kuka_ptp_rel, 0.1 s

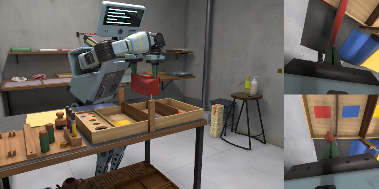R joints 132 35 -84 95 -78 102 82, 517 -164 218, 0 0 -100, -33 -94 0, 3. L joints 142 -3 -87 98 -67 89 -98, 340 -103 218, 0 0 -100, -33 -94 0, 3. Torso joints 380. Base. Camera 1028 -1304 377, -45 86 -21, 89 46 -1

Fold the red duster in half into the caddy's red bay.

R: PTP_REL {A1 0.02, A2 -0.36, A3 -0.21, A4 -1.03, A5 -0.86, A6 -0.16, A7 -0.22}
R: GRIP(1.3)
L: PTP_REL {A1 -0.39, A2 0.54, A3 -0.14, A4 -0.58, A5 -0.65, A6 -0.04, A7 -1.22}
L: GRIP(0.6)
